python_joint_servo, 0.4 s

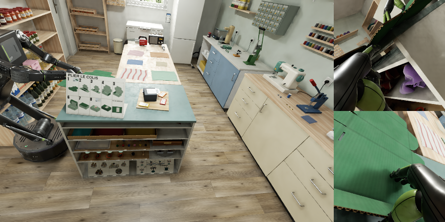R joints 81 30 -101 75 99 -35 -20, 575 -74 875, 2 2 -100, 52 85 3, 96, tips 15 -13 123, 21 106 124, 4 106 125, -13 107 121, -28 101 104. L joints 14 36 -27 70 134 -43 -106, 504 193 765, 41 -53 -74, -45 59 -67, 87, tips 4 10 122, 27 -143 97, 5 -40 64, -10 -38 59, -21 -38 54. Torso joints 443. Base. Camera 1001 -1381 1701, 21 75 -63, 98 -17 12
right.servo_j([1.420, 0.529, -1.770, 1.311, 1.735, -0.619, -0.356])
right.gripper.move(0.096)
right.move_thumb(0.015, -0.013, 0.123)
right.move_index(0.021, 0.106, 0.124)
right.move_middle(0.004, 0.106, 0.125)
right.move_ring(-0.013, 0.107, 0.121)
right.move_little(-0.028, 0.101, 0.104)
left.servo_j([0.236, 0.622, -0.476, 1.214, 2.347, -0.752, -1.851])
left.gripper.move(0.087)
left.move_thumb(0.004, 0.010, 0.122)
left.move_index(0.027, -0.143, 0.097)
left.move_middle(0.005, -0.040, 0.064)
left.move_ring(-0.010, -0.038, 0.059)
left.move_little(-0.021, -0.038, 0.054)
torso.move(0.443)
base.move(0.000, 0.000, 0.000)

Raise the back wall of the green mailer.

right.servo_j([1.414, 0.515, -1.776, 1.289, 1.740, -0.637, -0.361])
right.move_thumb(0.015, -0.011, 0.123)
right.move_index(0.021, 0.105, 0.124)
right.move_middle(0.004, 0.105, 0.126)
right.move_little(-0.028, 0.104, 0.102)
left.servo_j([0.239, 0.626, -0.478, 1.220, 2.345, -0.748, -1.843])
left.move_index(0.027, -0.144, 0.097)
left.move_little(-0.021, -0.037, 0.055)
